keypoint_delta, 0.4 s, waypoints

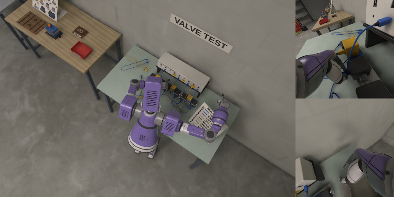R 680 1872 814, -40 79 47, 90 42 7, 14, tips 15 27 124, 15 68 125, 7 43 74, -10 40 66. L 175 2133 1099, 25 95 16, 85 -14 -51, 0, tips 12 -38 123, 16 -61 125, 7 -45 63, -10 -43 56. Base. Camera 2198, 2 91 41, 100 -2 0

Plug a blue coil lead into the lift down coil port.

R502501502495498499503502500t500500500i500500500m500500500r500500499 L505500505501500500502500500t506476489i505529486m500500500r500500500 B500500500
